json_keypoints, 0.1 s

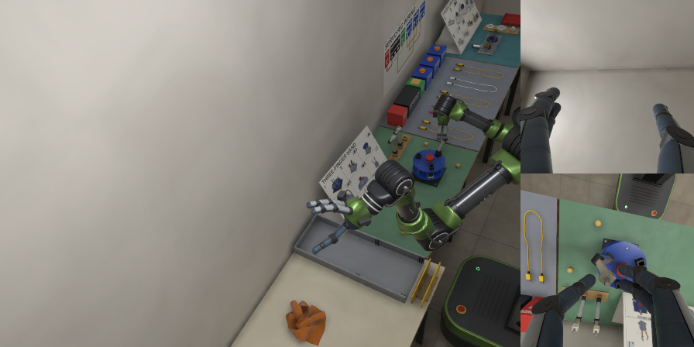R 468 -266 1039, -2 2 -100, -28 96 3, 32, tips 0 -25 145, 12 24 147, -12 24 146. L 451 813 1666, 55 83 12, -4 17 -98, 126, tips 0 75 145, 12 -74 147, -12 -74 146. Base. Camera 43 1325 2592, 50 -47 -72, -81 -56 -20
{"right": {"points": [470.7, -268.6, 1158.6, 475.2, -290.7, 1037.9, 460.9, -241.1, 1039.3], "thumb": [0.0, -25.0, 145.4], "index": [11.5, 23.9, 146.8], "middle": [-11.5, 23.6, 146.4]}, "left": {"points": [385.5, 713.3, 1650.9, 447.9, 825.6, 1594.0, 453.9, 800.0, 1737.7], "thumb": [0.0, 75.2, 145.4], "index": [11.5, -73.6, 146.7], "middle": [-11.5, -73.7, 146.3]}, "base": [0.0, 0.0, 0.000]}

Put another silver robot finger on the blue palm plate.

{"right": {"points": [471.8, -268.4, 1177.2, 476.5, -290.8, 1056.5, 461.6, -240.9, 1058.0], "thumb": [0.0, -25.7, 144.9], "index": [11.5, 24.0, 146.7], "middle": [-11.5, 23.4, 146.5]}, "left": {"points": [385.6, 713.3, 1650.8, 448.0, 825.6, 1593.9, 454.0, 800.1, 1737.6], "index": [11.5, -74.1, 146.5], "middle": [-11.5, -74.6, 146.3]}, "base": [0.0, -0.2, 0.000]}
